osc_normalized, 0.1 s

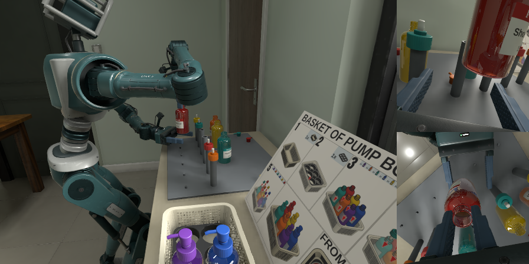R 325 -238 1042, -1 0 -100, 80 59 -1, 24. L 339 -228 895, 51 -86 0, -86 -51 0, 80. Base. Camera -114 -1010 1241, 52 78 -34, 82 -57 -4

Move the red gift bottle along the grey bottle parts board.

[0.003, 0.010, -0.093, 0.006, -0.001, 0.042, 1.00, 0.000, 0.000, 0.000, 0.000, 0.000, 0.000, -0.45, 0.000, 0.000, 0.000]
